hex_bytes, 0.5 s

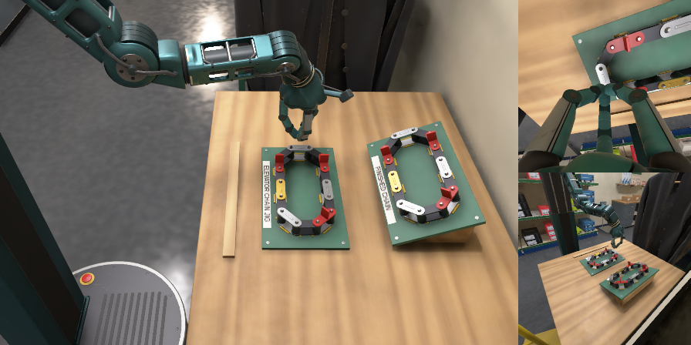R 95 666 799, 0 100 0, -72 0 -69, 0, tips 0 -6 153, 7 4 152, -6 3 153. Base. Camera 752, 0 70 71, 100 -1 0

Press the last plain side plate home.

7DA81F764800800800FFF8007E281781A81081B7DE817811800800800
